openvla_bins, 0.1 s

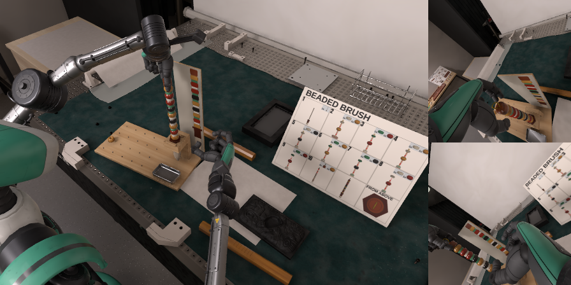R -27 -16 894, -66 -54 53, 75 -47 45, 28, tips 16 17 107, 16 77 108, 6 44 74, -10 40 66, -22 39 60. L -135 -176 911, 0 70 72, 21 70 -68, 44, tips 15 -17 124, 24 -77 125, 6 -76 125, -10 -41 66, -21 -39 59. Base. Camera 1706, -1 -70 -72

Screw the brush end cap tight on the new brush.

128 128 128 128 128 128 75 128 128 128 128 128 128 128 128 128 128 128 128 128 128 128 128 128 128 128 128 128 101 128 124 128 128 131 128 128 132 128 128 128 128 128 128 128 128 128 128
